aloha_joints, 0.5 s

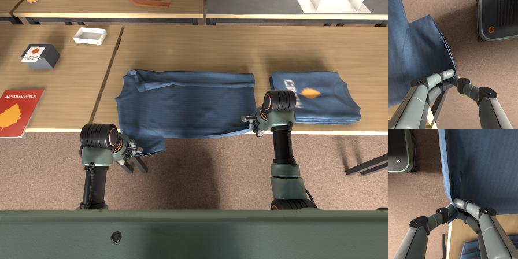R joints 9 3 102 3 -99 -6, 503 -250 813, 19 0 -98, 97 12 19, 0, tips 0 -4 142, 12 7 145, -12 7 145. L joints -11 4 123 4 -100 -10, 389 247 814, 19 0 -98, -96 21 -19, 0, tips 0 4 141, 12 -6 144, -12 -7 145. Torso joints 726. Base. Head 0 60. Camera 122 0 1470, 49 0 -87, 0 -100 0
[-0.200, 0.062, 2.150, 0.062, -1.752, -0.177, 0.00, 0.000, 0.004, 0.141, 0.012, -0.006, 0.144, -0.012, -0.007, 0.145, 0.151, 0.044, 1.775, 0.046, -1.730, -0.110, 0.00, 0.000, -0.004, 0.142, 0.012, 0.007, 0.145, -0.012, 0.007, 0.145, 0.726, 0.000, 0.000, 0.000, 0.000, 1.050]

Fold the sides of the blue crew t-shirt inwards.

[-0.203, 0.062, 2.153, 0.062, -1.752, -0.177, 0.00, 0.000, -0.013, 0.131, 0.012, 0.008, 0.137, -0.012, 0.009, 0.137, 0.149, 0.044, 1.779, 0.046, -1.730, -0.109, 0.00, 0.000, 0.013, 0.132, 0.012, -0.008, 0.137, -0.012, -0.008, 0.137, 0.726, 0.000, 0.000, 0.000, 0.000, 1.049]
